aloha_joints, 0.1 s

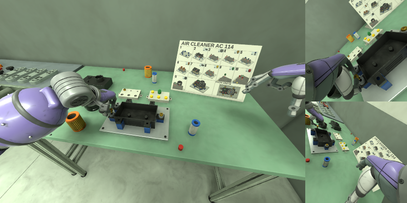R joints 109 91 -58 116 99 -71 1, 438 -349 1052, -1 0 -100, 90 43 -1, 96, tips 15 -12 123, 23 106 124, 6 106 125, -10 41 66. L joints 79 51 -47 124 41 -86 39, 521 189 918, 7 13 -99, -97 23 -4, 4, tips 18 -33 106, 18 -59 108, 7 -45 62, -10 -43 56. Torso joints 380. Base. Head 0 41. Camera 186 0 1267, 75 0 -66, 0 -100 0
[1.375, 0.894, -0.812, 2.156, 0.715, -1.510, 0.674, 0.04, 0.018, -0.033, 0.106, 0.018, -0.059, 0.108, 0.007, -0.045, 0.062, -0.010, -0.043, 0.056, 1.903, 1.592, -1.020, 2.032, 1.728, -1.247, 0.020, 1.00, 0.015, -0.012, 0.123, 0.023, 0.106, 0.124, 0.006, 0.106, 0.125, -0.010, 0.041, 0.066, 0.380, 0.000, 0.000, 0.000, 0.002, 0.720]

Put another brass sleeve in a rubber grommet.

[1.374, 0.895, -0.814, 2.155, 0.718, -1.510, 0.670, 0.00, 0.018, -0.037, 0.104, 0.020, -0.054, 0.106, 0.007, -0.044, 0.063, -0.010, -0.043, 0.056, 1.903, 1.592, -1.020, 2.032, 1.727, -1.248, 0.021, 1.00, 0.015, -0.012, 0.123, 0.023, 0.106, 0.125, 0.006, 0.106, 0.125, -0.010, 0.041, 0.066, 0.380, 0.000, 0.000, 0.000, 0.002, 0.719]
